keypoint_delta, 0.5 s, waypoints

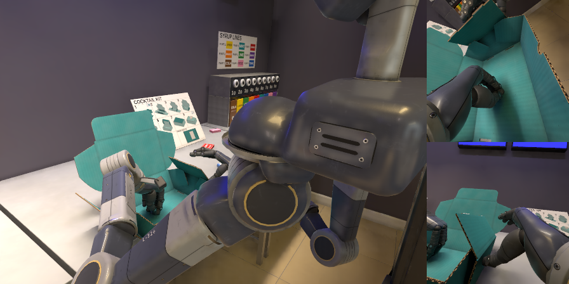R -34 387 869, -90 43 -6, -41 -78 48, 96, tips 17 -7 123, 21 106 124, 4 106 125, -13 106 121, -28 103 103. L -161 471 723, 2 100 6, -37 7 -93, 0, tips 15 -48 122, 22 -52 125, 6 -49 124, -13 -51 122, -27 -53 109. Base. Camera 1368, 1 31 95, 100 -4 0

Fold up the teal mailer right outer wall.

R510497497540535530514550527t500498500i500500500m500499500r500500500l500501500 L499511500500501499500501499t506472483i497518491m499508496r500500500l499499500 B500500500
